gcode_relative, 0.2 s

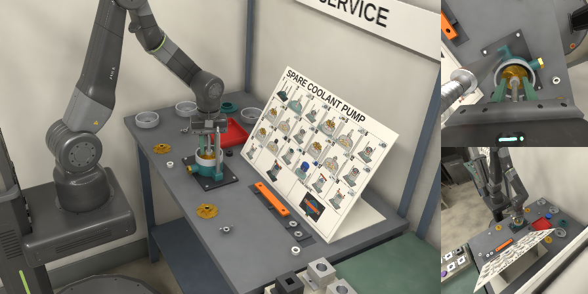R 464 5 83, 0 0 -100, -94 35 0, 33. Base. Camera -43 -1059 873, 38 74 -55, 89 -46 0

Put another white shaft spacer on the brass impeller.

G91 G1 X0.0 Y0.0 Z0.0 A0.0 B0.0 C0.0 S34.3
